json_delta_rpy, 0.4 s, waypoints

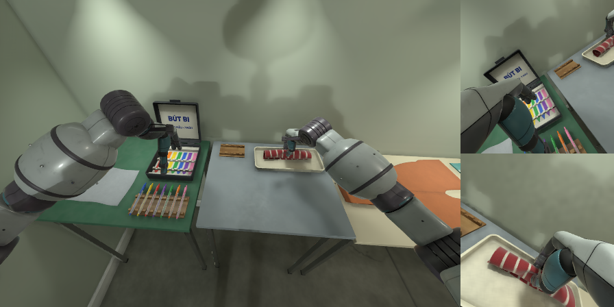R 821 -232 49, 4 0 -100, 100 1 4, 6, tips 21 44 153, 29 69 155, 6 71 154. L 617 256 183, -14 0 -99, -99 0 14, 119, tips 22 14 152, 30 -129 154, 6 -130 155. Base. Camera 198 6 642, 70 5 -71, 7 -100 0

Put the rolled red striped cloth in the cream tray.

{"right": {"position": {"x": 5.7, "y": 0.6, "z": -7.7}, "grip": 0.00, "thumb": {"thumb_x": 2.5, "thumb_y": 14.4, "thumb_z": -4.7}, "index": {"index_x": -0.2, "index_y": -11.0, "index_z": -3.9}, "middle": {"middle_x": 0.1, "middle_y": -4.1, "middle_z": -1.9}}, "left": {"position": {"x": 0.0, "y": 0.0, "z": -0.1}, "thumb": {"thumb_x": -0.1, "thumb_y": 0.1, "thumb_z": 0.5}, "index": {"index_x": -0.1, "index_y": -0.3, "index_z": 0.1}, "middle": {"middle_x": 0.1, "middle_y": -0.7, "middle_z": -0.1}}, "base": {"forward": 0.0, "left": 0.1, "turn_left": 0.0}}
